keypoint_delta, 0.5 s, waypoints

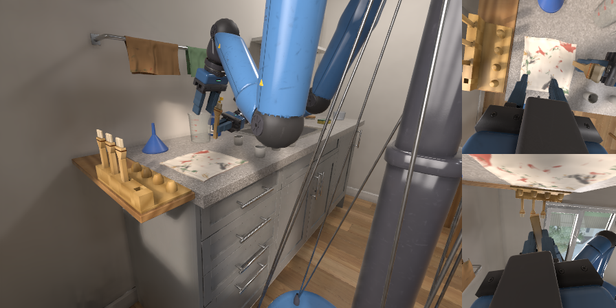R -52 163 848, -63 16 -76, 77 26 -58, 15. L -88 76 707, -32 91 28, 67 0 74, 45. Base. Camera 1199, 0 31 95, 100 -1 0

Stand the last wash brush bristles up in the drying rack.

R476513465503475497479458511 L514498520501500500501501500 B500500500
